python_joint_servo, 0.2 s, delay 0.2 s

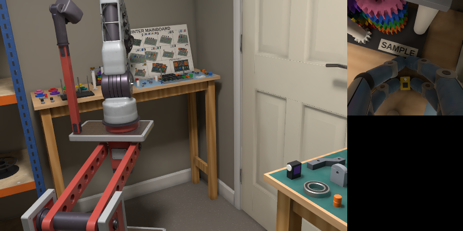R joints -9 8 130 34 29 19, 751 140 873, 24 31 -92, 79 -61 0, 0, tips 18 -6 147, 18 8 148, -18 15 147, -18 -15 147. Torso joints 262. Base. Camera -1076 -506 1272, 93 17 -32, 16 -98 -6
arm.servo_j([-0.166, 0.135, 2.275, 0.589, 0.501, 0.336])
arm.gripper.move(0.000)
arm.move_thumb(0.018, -0.006, 0.147)
arm.move_index(0.018, 0.008, 0.148)
arm.move_middle(-0.018, 0.015, 0.147)
arm.move_ring(-0.018, -0.015, 0.147)
torso.move(0.262)
base.move(0.000, 0.000, 0.000)

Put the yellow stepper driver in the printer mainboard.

arm.servo_j([-0.162, 0.096, 2.241, 0.522, 0.570, 0.388])
arm.move_thumb(0.018, -0.002, 0.145)
arm.move_index(0.018, 0.004, 0.144)
arm.move_middle(-0.018, 0.008, 0.145)
arm.move_ring(-0.018, -0.008, 0.145)
